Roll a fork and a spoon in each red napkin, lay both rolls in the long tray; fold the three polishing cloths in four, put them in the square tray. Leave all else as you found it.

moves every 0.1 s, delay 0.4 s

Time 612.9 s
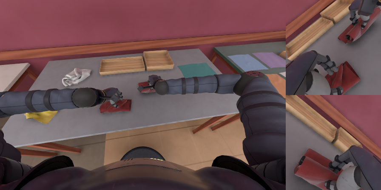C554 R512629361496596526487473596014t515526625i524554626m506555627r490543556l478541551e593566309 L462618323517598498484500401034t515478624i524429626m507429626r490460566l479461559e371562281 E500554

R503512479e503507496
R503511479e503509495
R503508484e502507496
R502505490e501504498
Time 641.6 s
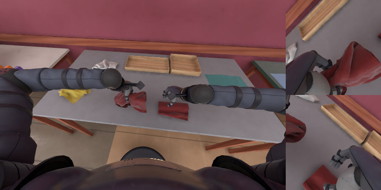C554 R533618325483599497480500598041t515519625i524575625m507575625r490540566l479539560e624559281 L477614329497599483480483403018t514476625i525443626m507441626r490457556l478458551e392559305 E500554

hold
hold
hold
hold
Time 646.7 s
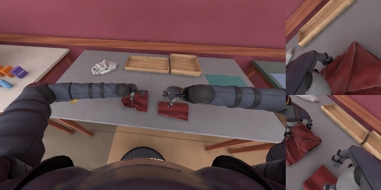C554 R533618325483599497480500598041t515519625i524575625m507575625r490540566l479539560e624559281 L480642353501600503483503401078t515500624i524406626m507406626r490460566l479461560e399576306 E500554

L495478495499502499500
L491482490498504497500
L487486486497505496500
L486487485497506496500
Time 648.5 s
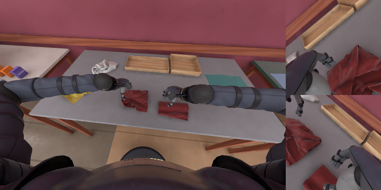C554 R533618325483599497480500598041t515519625i524575625m507575625r490540566l479539560e624559281 L472622343510599497472500404078t515500624i524406626m507406626r490460566l479461560e383564296 E500554

R471508501501503498500 L491508492499505499500t500501500i500501500m500501500r499500500l501500500
R472509501501503498500 L492509492500504500500t500497500i500504500m500504500l500500499
R472509501500503499500 L493510492500504500500t500499500m500502500r500500501l500500501
R474513501500503499500e469511519 L495512494t500496500
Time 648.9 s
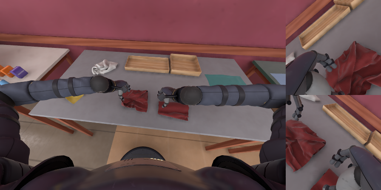C554 R524620325485599497484501599049t515515625i524579625m507579625r490540566l479539560e615562292 L469624340511599496466500406055t515488624i524417626m507418626r490460566l479461560e379564293 E500554

R476517500e471512515 L496513496t500501500
R478520499e475515510 L498514496500501500500t500501500
R481521499e479515507 L499514496t500501500
R486516499 L500510498
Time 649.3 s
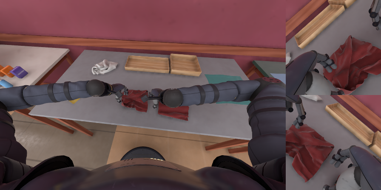C554 R511624326487599498489500599049t515515625i524579625m507579625r490540566l479539560e601568304 L465628337511599495460500409051t515486625i523420626m506421625r490460566l479461559e376565288 E500554

R491511499 L500507499
R496505500
hold
hold
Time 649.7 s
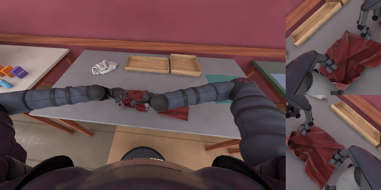C554 R501633326488599499490500600049t515515625i524579625m507579625r490540566l479539560e590574309 L464634335511599495458500409050t515486625i523420626m506421625r490460566l479461560e375567286 E500554

R500503499 L500502499
R500506500 L500506499
R500508500 L500509499
R501510500 L500511499e502503501
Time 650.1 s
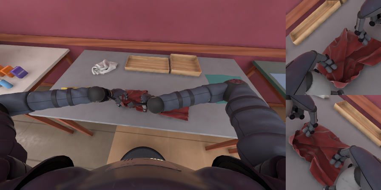C554 R498636326488599499490500600049t515515625i524579625m507579625r490540566l479539560e587576310 L464636335511599495458500409050t515486625i523420626m506421625r490460566l479461560e375568286 E500554

R501511499 L500511499e502503501
R501511499 L500510499e501504500
R500508500501500500500 L500508499e501504500
R500505500 L500506500e501504500
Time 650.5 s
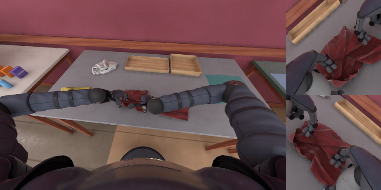C554 R499639326488599499490500600049t515515625i524579625m507579625r490540566l479539560e587577309 L464639334511599495458500409050t515486625i523420626m506421625r490460566l479461560e376570286 E500554

R500503500 Le500502500
R500501500
L500501499500499500500m500499501
hold
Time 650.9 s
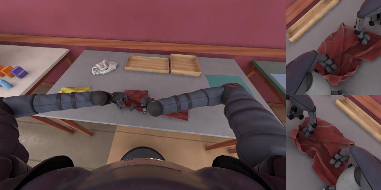C554 R499643326488599499490499600049t515515625i524579625m507579625r490540566l479539560e587580308 L464643334511599495458500409050t515486625i523420626m506421625r490460566l479461560e376571286 E500554

L500501500500500500500m500499501
hold
Rt500506499i500495500m500496500 Lt500495500i500505500m500504501
hold
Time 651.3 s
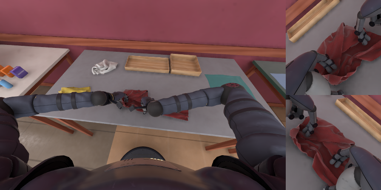C554 R499643326488599500490499600049t515515625i524579625m507579625r490540566l479539560e587580308 L464643334511599496459501409050t515486625i523420626m506421625r490460566l479461560e376571286 E500554

Rt500505500i500495500m500495500 Lt500495500i500506500m500505500
Rt500503500i500495500m500496500 Lt500496500i500506500m500505500
Rt500503500i500495500m500496500 L499502499t500496500i500506500m500505500
Rt500504500i500495500m500496501 Lt500496500i500506500m500505500
Ri500495500m500496501 Lt500496500i500506500m500504501
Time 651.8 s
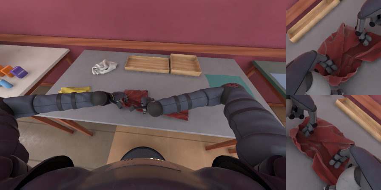C554 R499643326488599500490499600042t515519624i524576625m507576625r490540566l479539560e587580308 L464643335511599496459501409043t515482625i523424626m506424625r490460566l479461560e376572286 E500554

Rt500504500i500495500m500496500 Lt500495500i500506500m500504501
Rt500504500i500495500m500495500 Lt500495500i500506500m500504501
Rt500504500i500495500m500495500 Lt500495500i500506500m500505500
Rt500504500i500495500m500496500 Lt500495500i500507500m500505500
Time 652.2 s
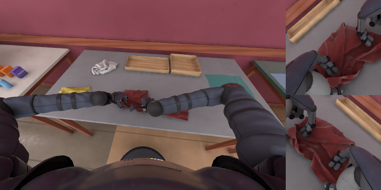C554 R499643326488599500490499600033t515523624i524570625m507571625r490540566l479539560e587580308 L464643334511599496459501409032t515478625i523431626m506430625r490460566l479461560e376572286 E500554

Rt500504500i500495500m500496500 Lt500495500i500507500m500505500
Rt500504500i500495500m500496500 Lt500495499i500507499m500504500
Rt500504500i500495500m500496501 Lt499494499i500507499m500504500
Rt500504500i500494500m500496501 Lt499495500i500506500m500504501
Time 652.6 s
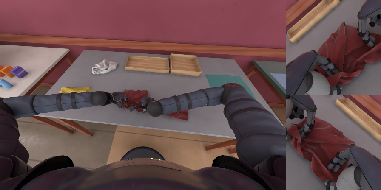C554 R499643326488599500490499600022t515527624i524563625m507566625r490540566l479539560e587580308 L464643334511599496459501409020t515472625i523439626m506436625r490460566l479461560e376572286 E500554

Rt500504500i500494500m500496501 Li500505500m500504501
Rt500505500i500494500m500495500 Lt500496500i500504499m500504501
Rt500505500i500494499m500495500 Lt500494500m500505500
Rt500505500i500495499m500495500 Lt500493499m500505500
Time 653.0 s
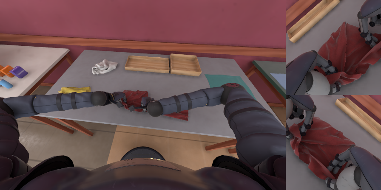C554 R499643326488599500490499600011t515532624i524557626m507560625r490540566l479539560e587580308 L464643334511599496459501409006t515466624i524447625m506442625r490460566l479461560e376572286 E500554

Rt500505500m500495500 Lt501497499i500501500m500505500
Rt500507500i499497499m499494500 Lt501492498i500502499m500501499
Rm499494499 Lt501487497i499504499m499503498r500500499l500500499
Rt500508497i498496498m499497498l500500499 Lt502483495i498505498m499504497r500500497l501500497
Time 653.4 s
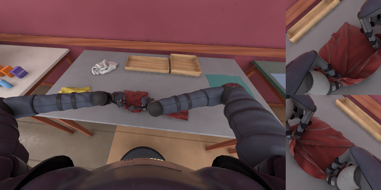C554 R499643326488599500490499600000t515537625i524550626m507555625r490540566l479539560e587580308 L464643335511599496459501409000t514465625i524453625m506447625r490460566l479461560e376572286 E500554

R500502499t501513495i497494497m500495497r500500497l500500498
R500499496499500500500t501516494i497492497m500494496l501500497 L499499496499500500500r500500497l501499497
R499496493498500500500t501515495m499494497r500500497 L498496492498500500500r500500497
R498492489498500500500r500500497l501501497 L497492489498500501500l500500498
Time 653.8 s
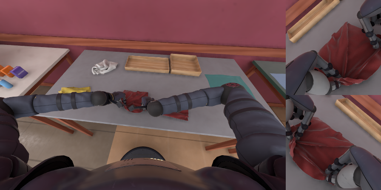C554 R499643326488599500490499600000t515538626i525549625m506551626r490540566l479539560e587580308 L464643334511599496459501409000t514464626i525452625m506448625r490460566l479461559e376572286 E500554

R497489486498500500500t501514496i498494498m499495498r500500497 L497489487498500501500r500500497l500500498
R497487487497500501500t501510497i498496498m500496498r500500497l500500498 L497488486497500500500l500500498
R497487488496500501500m500497499r500501498l500500498e498493503 L497488487496500500500r500499497l500499498
R498486488497500500500 L498487488496500501500l500499498
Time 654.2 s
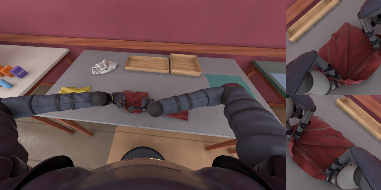C554 R499642324488599498490501600000t515538625i525549625m507551625r490540563l479540557e587580308 L464642332512599494459500409000t514463625i524453625m506448625r490460562l479460556e375571285 E500554

R498485489497500500500 L498486489496500501500
R499485492496500501500 L498484491497500501500r499499498l500499499
R499484496497500501500r500501501l500500501 L499483495497501501500l500499499
R501483502498500500500 L500484501497500500500r500499499
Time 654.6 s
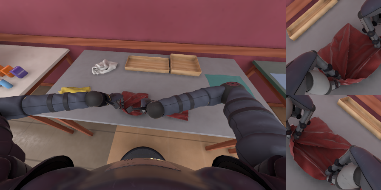C554 R497637318487599494490505599000t514538626i524548625m506551626r490540560l479540554e586579309 L463637327511599490459496409000t514463625i524453625m506448625r490460559l479460553e373568283 E500554

R501484507498500500500 L502484507498500500500r500498499
R502485510 L502484510e502488507
R502484511499500500500e503484503 L502484510499500500500
R502484510e503484503 L502484510499500500500
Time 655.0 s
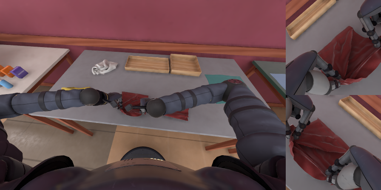C554 R497630315486598489490509599000t514538626i524548625m506551626r490541560l479540554e586576310 L462630323509598485459490409000t514463625i524453625m506448625r490458556l478458551e372564282 E500554

R501484510499500500500e503490501 L502484510499500500500
R502484510e504492500 L501484509
R502485509499500500500e504489501 L501484509499500500500
R502489507 L501488507
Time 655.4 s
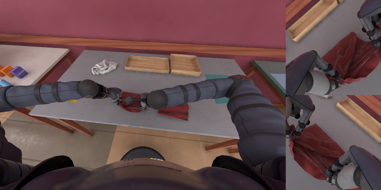C554 R497623318486598487490512599000t514538626i524548625m506551626r490542560l478540555e587571311 L462623326509598483459489410000t514463625i524453625m506448625r490457556l478458551e372560284 E500554

R501492505 L501492505
R500496502
L500499501
hold
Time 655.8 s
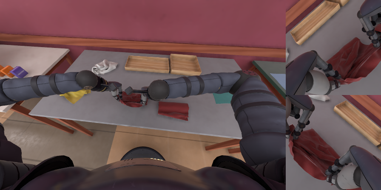C554 R498616322486598486490513599000t514538626i524548625m506551626r490542560l478540555e588566312 L463616330509598482459487410000t514463625i524453625m506448625r490457556l478458551e374556286 E500554

hold
R501496507 L501496506
R502492514 L502492514
R503489520 L503489520
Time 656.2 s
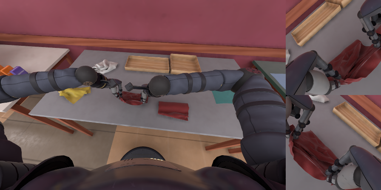C554 R498614324486598486490513599000t514538626i524548625m506551626r490542560l478540555e589564312 L463614332509598481459487410000t514463625i524453625m506448625r490457556l478458551e374555287 E500554

R504486524 L504487524
R505485526 L504485525
R505485526 L504485526
R504488526 L504488527
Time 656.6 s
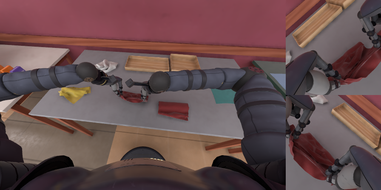C554 R499612328486598486490513599000t514538626i524548625m506551626r490542560l478540555e589563312 L464611336509598482459487410000t514463625i524453625m506448625r490457556l478458551e375555289 E500554

R504491527e502493500 L504491527
R504497528e499495501 L504497528501500500500
R505503529501500500500e498498501 L504502529e513499514
R505506528e497503501 L504505528501500500500
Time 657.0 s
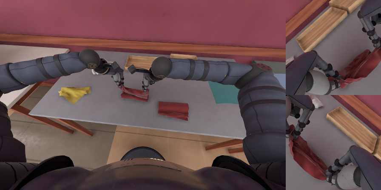C554 R501605340486598485490513599000t514538626i524548625m506551626r490542560l478540555e591559311 L466605347509598481459487410000t514463625i524453625m506448625r490457556l478458551e379553294 E500554

R505506529502500500500m500496498e497504501 L504505529502500500500
R505507528e495504502 L504508528
R504506528502501500500e495503502 L504507528502500500500
R504507528e495503502 L504508528
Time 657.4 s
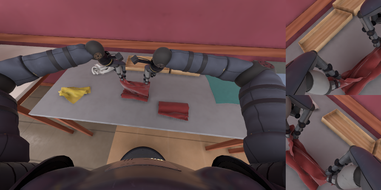C554 R503605352486598486490513599000t514538626i524548625m506551626r490542560l478540555e590558312 L468604360509598482458487410000t514463625i524453625m506448625r490457556l478458551e386552300 E500554

R504509527502500500500 L504509527502499500500
R504513525 L504513525
R504517523502500500500r500500499 L503516523502500500500
R503520522502500500500 L503519522503500499500
